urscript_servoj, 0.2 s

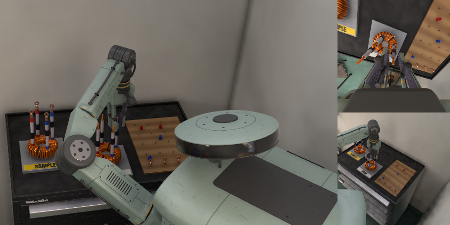R joints -26 119 66 92 -122 -110 -58, 615 -212 148, 0 0 -100, -35 -94 0, 24. Torso joints 619. Base. Camera -288 1022 1244, 41 -72 -56, -83 -56 10
servoj([-0.4525, 2.0710, 1.1510, 1.6129, -2.1221, -1.9193, -1.0098])
rq_move(205)
set_torso([0.619])
set_base([0.000, 0.000, 0.0000])

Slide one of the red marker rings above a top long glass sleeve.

servoj([-0.4375, 2.0916, 1.1383, 1.5660, -2.1307, -1.9500, -0.9967])
